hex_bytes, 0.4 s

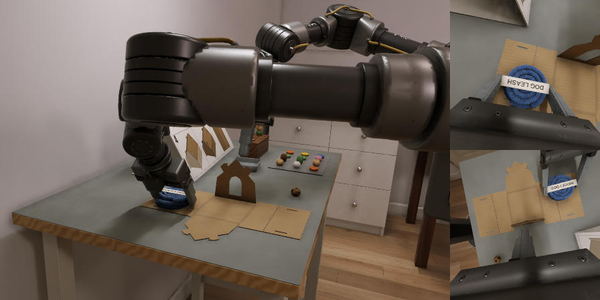R 55 226 862, -15 92 -36, -93 -1 36, 0. L -106 323 801, 21 82 54, 93 0 -36, 87. Camera 346, 1 25 97, 100 -4 0

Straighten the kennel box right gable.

9047748388065A1804FFF80080080080080080041A
